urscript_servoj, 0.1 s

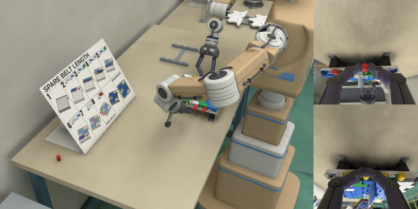R joints 92 2 -106 97 -44 0 -1, 318 82 923, -5 50 -86, -100 -9 0, 0, tips 0 -8 146, 0 4 147. L joints 106 86 -127 103 -49 38 -63, 289 370 924, 7 -71 -71, 100 10 0, 7, tips 0 11 145, 0 -13 146. Torso joints 530. Base. Camera -187 1400 1830, 40 -68 -61, -87 -50 0
servoj([1.6136, 0.0427, -1.8509, 1.6928, -0.7630, 0.0051, -0.0198]) # right
rq_move(255) # right
set_thumb([0.000, -0.008, 0.146]) # right
set_index([0.000, 0.004, 0.147]) # right
servoj([1.8426, 1.5070, -2.2239, 1.7909, -0.8573, 0.6573, -1.1081]) # left
rq_move(241) # left
set_thumb([0.000, 0.011, 0.145]) # left
set_index([0.000, -0.013, 0.146]) # left
set_torso([0.530])
set_base([0.000, 0.000, 0.0000])

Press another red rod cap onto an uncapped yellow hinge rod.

servoj([1.6131, 0.0426, -1.8510, 1.6939, -0.7627, 0.0037, -0.0193]) # right
set_thumb([0.000, -0.002, 0.143]) # right
set_index([0.000, -0.005, 0.142]) # right
servoj([1.8404, 1.5051, -2.2241, 1.7931, -0.8526, 0.6552, -1.1040]) # left
rq_move(255) # left
set_thumb([0.000, -0.006, 0.138]) # left
set_index([0.000, 0.010, 0.135]) # left
set_base([0.000, 0.000, -0.0005])
